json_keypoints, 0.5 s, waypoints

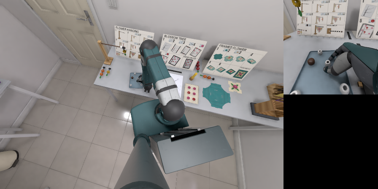R 522 77 20, 39 53 -75, 81 -59 0, 15, tips 15 26 124, 15 69 125, 7 43 74. Base. Camera -5 161 915, 35 -8 -93, -22 -97 0
{"arm": {"points": [475.8, 13.6, 110.2, 508.2, 87.7, 19.8, 536.6, 67.0, 19.8], "thumb": [15.4, 25.6, 123.9], "index": [15.3, 68.5, 125.1], "middle": [6.5, 43.0, 73.8]}, "base": [0.0, 0.0, 0.000]}

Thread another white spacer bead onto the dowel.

{"arm": {"points": [476.5, 15.3, 109.0, 512.3, 87.0, 18.7, 533.4, 71.7, 18.7], "thumb": [15.5, 31.2, 123.9], "index": [15.3, 61.9, 125.2], "middle": [6.5, 43.6, 73.5]}}
